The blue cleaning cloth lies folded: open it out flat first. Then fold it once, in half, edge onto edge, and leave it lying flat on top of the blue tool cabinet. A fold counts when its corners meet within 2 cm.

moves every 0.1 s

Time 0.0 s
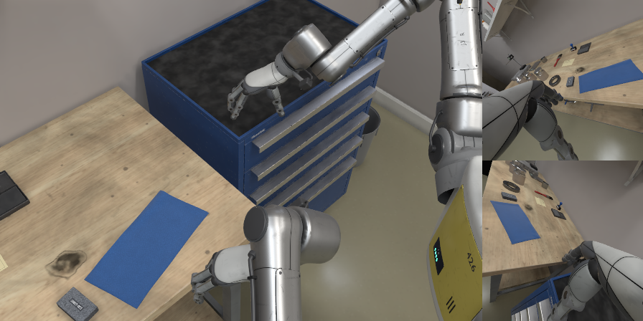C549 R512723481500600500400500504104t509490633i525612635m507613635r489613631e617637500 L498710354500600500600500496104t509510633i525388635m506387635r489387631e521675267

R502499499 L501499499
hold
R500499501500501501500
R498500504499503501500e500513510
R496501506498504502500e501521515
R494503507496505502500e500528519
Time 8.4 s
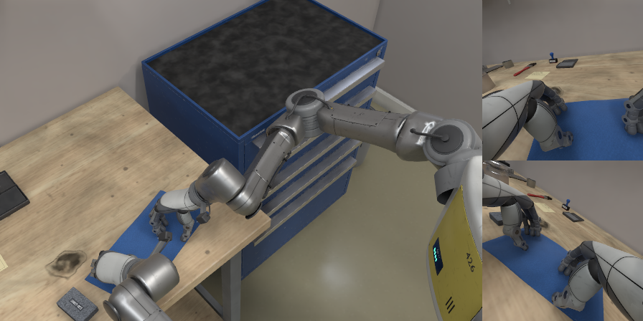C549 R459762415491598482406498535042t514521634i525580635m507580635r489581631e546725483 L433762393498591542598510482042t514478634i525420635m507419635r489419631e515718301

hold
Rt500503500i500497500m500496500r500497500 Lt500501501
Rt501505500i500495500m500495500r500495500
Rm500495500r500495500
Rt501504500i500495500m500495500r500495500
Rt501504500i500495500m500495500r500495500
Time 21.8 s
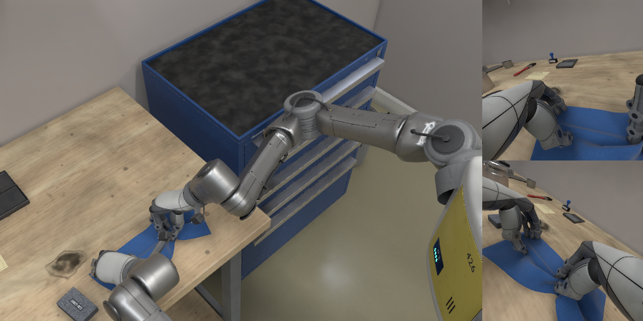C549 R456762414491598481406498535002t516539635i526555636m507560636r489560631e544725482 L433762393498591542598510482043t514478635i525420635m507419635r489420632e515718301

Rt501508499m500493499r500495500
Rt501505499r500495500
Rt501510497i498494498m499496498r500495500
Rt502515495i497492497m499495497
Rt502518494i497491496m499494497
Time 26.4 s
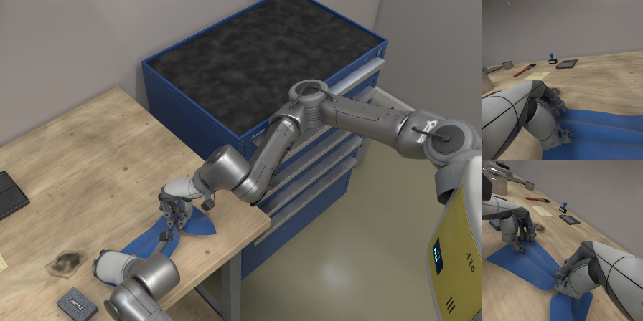C549 R462754418491598481406498535000t517540635i527556636m506556636r489552631e547720487 L433762393497591542598511482034t515474634i524425635m507425635r490429630e515718301

hold
hold
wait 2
R503497502
R505495503
hold
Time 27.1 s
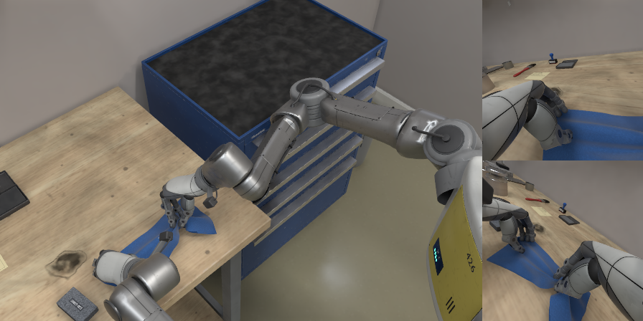C549 R463753419491598481406498535000t517540635i527557636m506556636r489552631e548720488 L433762393497591542598511482034t514475634i524425635m507425635r490429630e515718301

hold
hold
hold
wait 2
R503498501
R504497502
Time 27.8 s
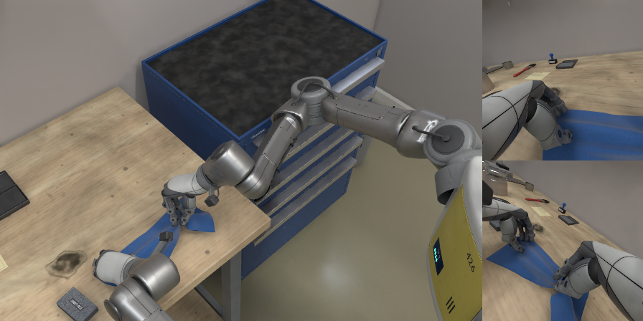C549 R464752419491598481406498535000t517540635i527556636m506556636r489552631e548719489 L433762393497591542598511482034t514475634i524425635m507425635r490429630e515718301

hold
R502499501
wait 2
R503497501
R505497502
hold
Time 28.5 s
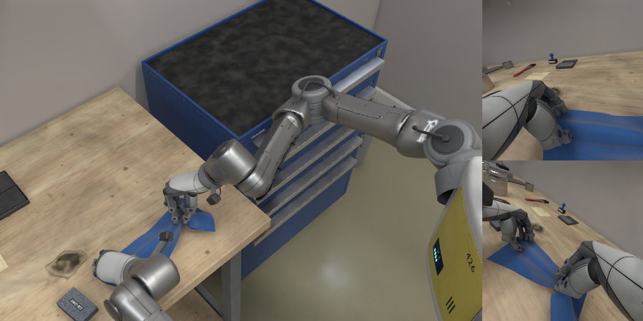C549 R465752420491598481406498535000t517540635i527556636m506557636r489552631e549719490 L433762393497591542598511482034t514475634i524425635m507425635r490429630e515718301

R503498502
hold
hold
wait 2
R502499500
R503499501
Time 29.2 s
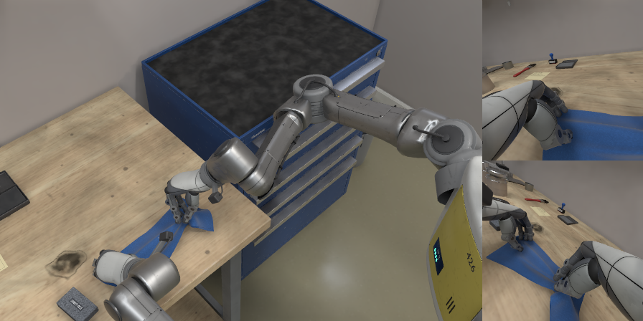C549 R466751421491598481406498535000t517541635i526555636m506557636r489552631e549719490 L433762393497591542598511482034t514475634i524425635m507425635r490429630e515718301

R503499501
hold
hold
R502498501
R503498502
R503498501
